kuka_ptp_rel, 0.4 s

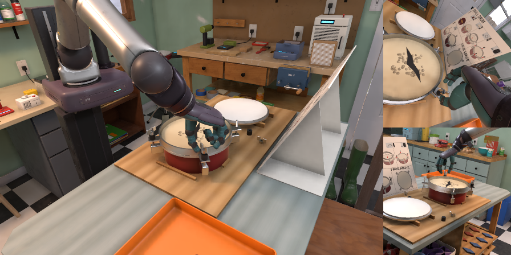R joints 11 51 9 66 35 59 -95, 665 47 122, 0 0 -100, 33 95 0, 34, tips 15 24 124, 24 73 126, 6 73 125, -9 40 66, -21 39 59. Torso joints 755. Base. Camera 1024 -319 469, -64 58 -50, 69 72 -5

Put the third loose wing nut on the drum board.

GRIP(21.4)
SET_thumb({thumb_x 0.0, thumb_y 1.5, thumb_z 0.1})
SET_index({index_x 0.0, index_y -3.9, index_z 0.1})
SET_middle({middle_x 0.0, middle_y -5.8, middle_z 0.0})
